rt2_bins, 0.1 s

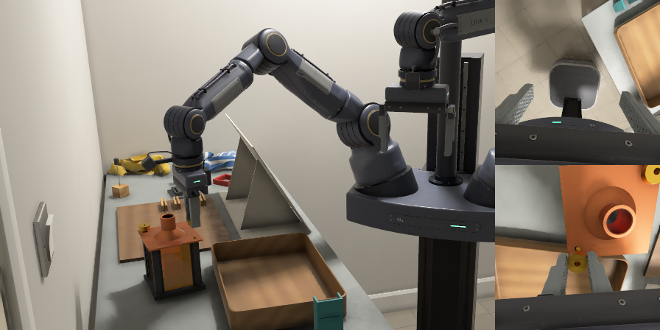R 517 -470 175, 0 0 -100, -68 -73 0, 24. L 446 2 354, 0 0 -100, 0 -100 0, 110. Base. Camera 1642 215 700, -86 -41 -30, -42 91 -6

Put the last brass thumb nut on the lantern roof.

0 128 128 123 128 128 128 255 128 128 128 128 128 128 0 128 128 128
